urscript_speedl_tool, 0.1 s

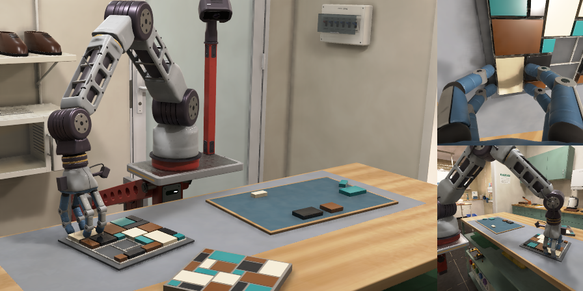R -307 539 1370, 14 98 -13, 73 -19 -66, 47, tips 18 -32 146, 18 31 146, -18 31 146, -18 -32 146. Camera 570, 1 23 97, 100 -2 0

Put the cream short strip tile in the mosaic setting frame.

speedl(in_tool([0.000, 0.000, 0.000, 0.00, 0.00, 0.00]), a=5)
rq_move(149)
set_thumb([0.000, 0.000, 0.000])
set_index([0.000, 0.000, 0.000])
set_middle([0.000, 0.014, 0.000])
set_ring([0.000, 0.000, 0.000])
